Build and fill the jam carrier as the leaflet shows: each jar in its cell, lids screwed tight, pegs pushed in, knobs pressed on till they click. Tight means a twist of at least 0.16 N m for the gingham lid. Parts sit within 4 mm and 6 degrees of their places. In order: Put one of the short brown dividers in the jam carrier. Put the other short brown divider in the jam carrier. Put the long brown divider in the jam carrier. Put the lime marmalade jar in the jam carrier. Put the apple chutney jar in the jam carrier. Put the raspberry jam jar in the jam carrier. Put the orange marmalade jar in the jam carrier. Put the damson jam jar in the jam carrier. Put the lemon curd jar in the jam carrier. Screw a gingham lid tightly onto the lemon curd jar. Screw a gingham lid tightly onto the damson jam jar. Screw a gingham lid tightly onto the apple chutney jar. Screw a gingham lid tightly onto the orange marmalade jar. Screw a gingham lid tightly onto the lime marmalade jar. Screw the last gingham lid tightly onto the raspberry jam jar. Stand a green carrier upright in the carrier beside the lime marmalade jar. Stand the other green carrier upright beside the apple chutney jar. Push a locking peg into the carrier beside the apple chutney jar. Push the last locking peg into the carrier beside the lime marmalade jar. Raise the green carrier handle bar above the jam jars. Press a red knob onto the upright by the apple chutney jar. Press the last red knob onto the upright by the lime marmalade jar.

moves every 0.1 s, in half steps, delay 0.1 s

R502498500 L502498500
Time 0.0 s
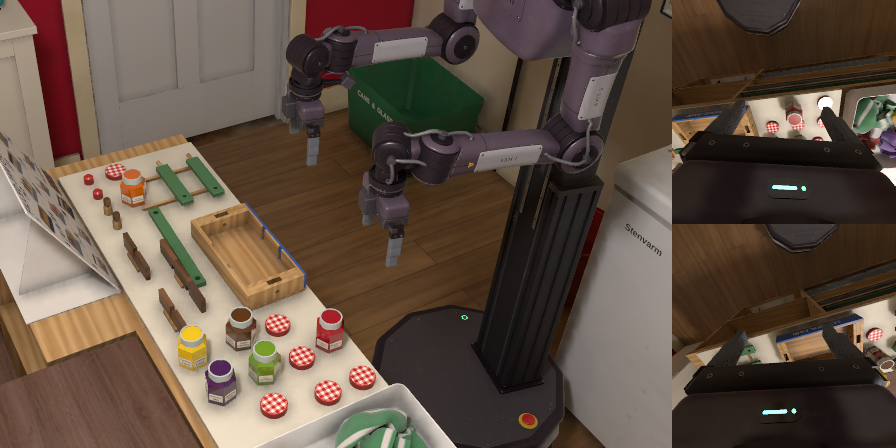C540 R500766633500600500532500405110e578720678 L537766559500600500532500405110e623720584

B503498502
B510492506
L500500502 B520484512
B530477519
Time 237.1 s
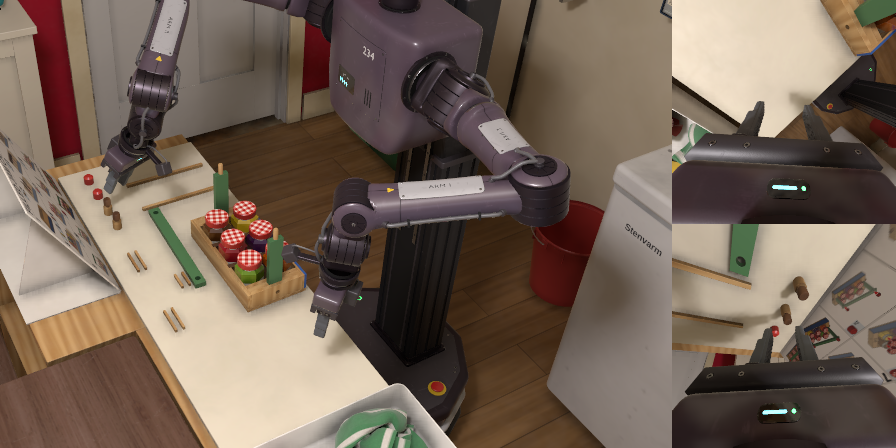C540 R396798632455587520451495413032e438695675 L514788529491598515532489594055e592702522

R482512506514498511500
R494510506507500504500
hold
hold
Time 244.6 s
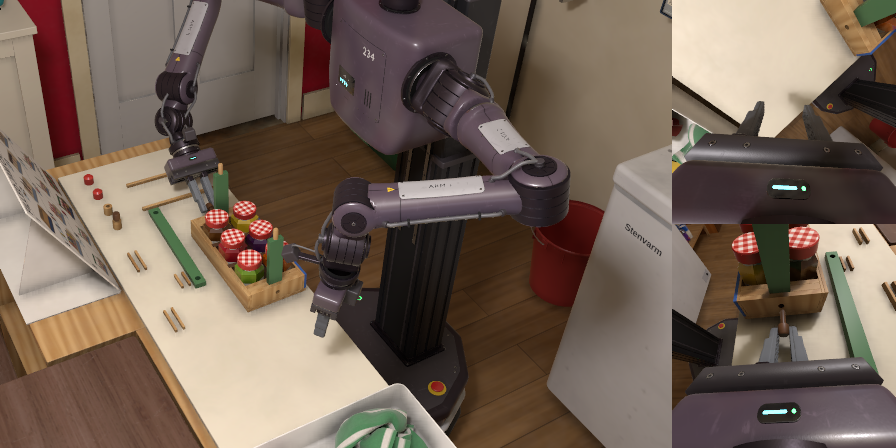C540 R451811632542559431415500447015e449717732 L514788529491598515532489594055e592702522

R507498497
R507500493
R507500493
R507498493
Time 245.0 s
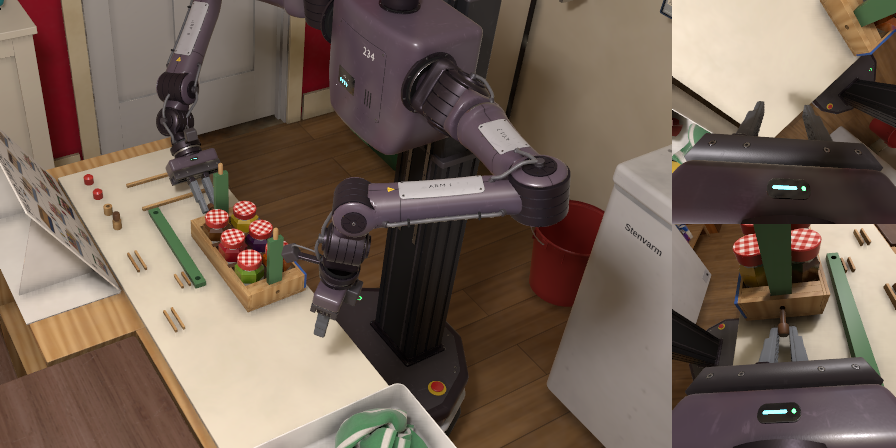C540 R452811631543559431415500447015e448717731 L514788529491598515532489594055e592702522

R508498491
R508500491
R507500493
R507498493
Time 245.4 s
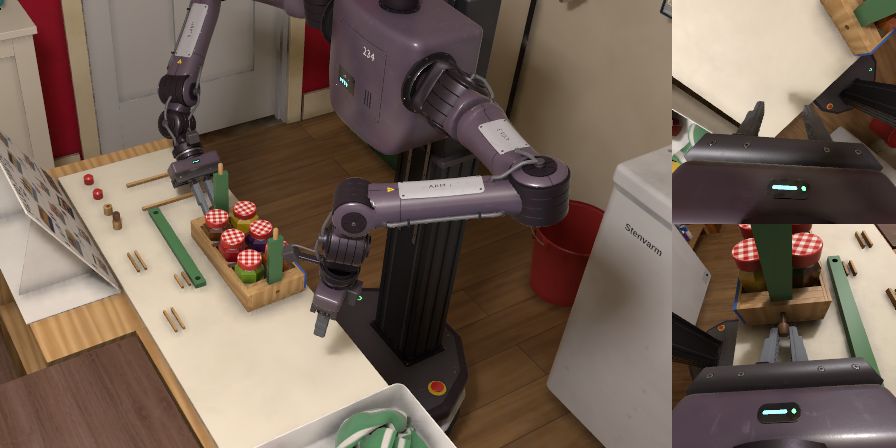C540 R453811629543559432415500447015e448717730 L514788529491598515532489594055e592702522

R507498493
R507498493
R508498491
R508498491
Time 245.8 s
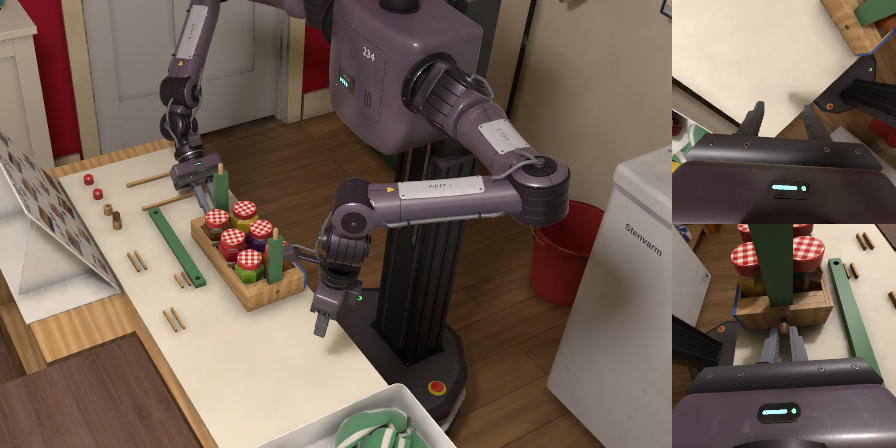C540 R455811627542559432415500447015e447718729 L514788529491598515532489594055e592702522

R508498491
R507498493
R506500494
hold
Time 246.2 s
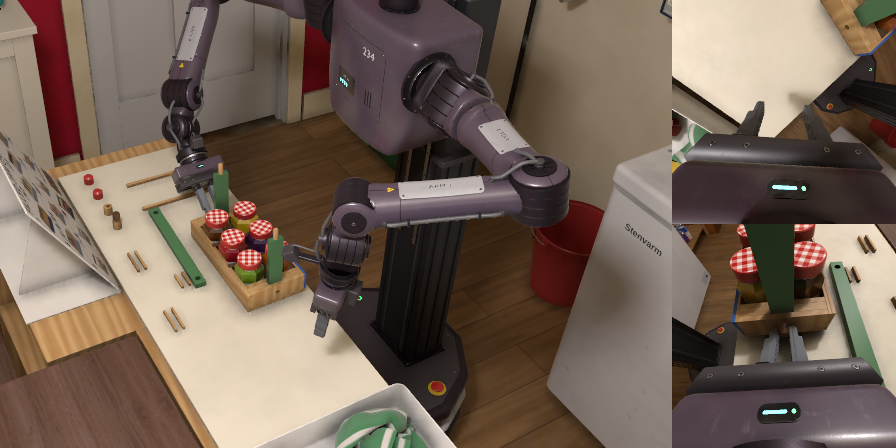C540 R456811625542559432415500447015e447718728 L514788529491598515532489594055e592702522

R504498498
hold
hold
R502498501
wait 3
